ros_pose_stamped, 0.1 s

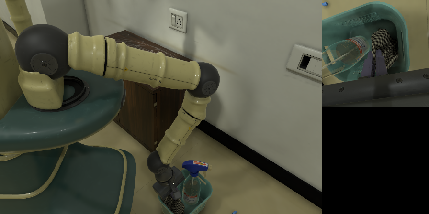R 358 53 112, 29 4 -96, -72 -65 -25, 5. Camera 312 -465 973, -2 78 -63, 100 2 0
pose: {position: {x: 0.3577, y: 0.0531, z: 0.1118}, orientation: {x: -0.899, y: 0.411, z: -0.125, w: 0.081}}
gripper: {position: 0.0048}

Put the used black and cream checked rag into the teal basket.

pose: {position: {x: 0.3568, y: 0.0531, z: 0.1035}, orientation: {x: -0.901, y: 0.408, z: -0.124, w: 0.081}}
gripper: {position: 0.0066}
